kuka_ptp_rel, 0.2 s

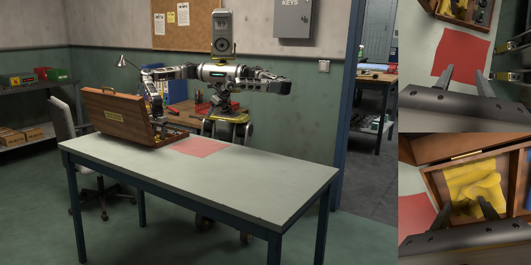R joints 87 44 -108 95 86 -69 60, 459 -212 45, 0 2 -100, -15 -99 -2, 62. L joints 84 52 -80 106 111 -73 -46, 418 114 206, -8 -53 -85, -99 14 0, 49. Torso joints 467. Base. Camera 2037 950 680, -83 -47 -30, -49 87 -1

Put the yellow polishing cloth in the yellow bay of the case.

R: PTP_REL {A1 1.69, A2 0.42, A3 0.77, A4 1.27, A5 0.80, A6 -2.33, A7 0.46}
